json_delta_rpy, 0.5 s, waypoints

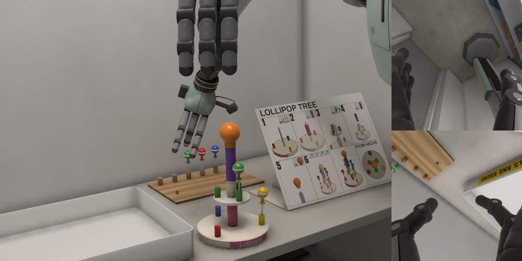R 552 -304 233, 35 -29 -89, 2 95 -30, 55, tips 0 -37 145, 23 100 131, 0 35 146, -23 101 131. L 390 402 506, 0 0 -100, 0 -100 0, 126, tips 0 76 145, 23 -74 147, 0 -74 147, -23 -74 147. Base. Camera 315 1023 562, 16 -96 -23, -99 -15 -4

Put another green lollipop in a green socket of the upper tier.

{"right": {"position": {"x": 22.5, "y": -182.3, "z": -56.7}, "rotation": {"roll": 1.3, "pitch": 0.4, "yaw": 34.0}, "thumb": {"thumb_x": 0.0, "thumb_y": -0.4, "thumb_z": 0.0}, "index": {"index_x": 0.0, "index_y": 2.2, "index_z": -2.1}, "middle": {"middle_x": 0.0, "middle_y": 0.8, "middle_z": 0.0}, "ring": {"ring_x": 0.0, "ring_y": 2.3, "ring_z": -2.2}}, "left": {"position": {"x": -0.9, "y": -1.3, "z": 0.5}, "rotation": {"roll": 0.1, "pitch": -0.1, "yaw": 0.0}}}
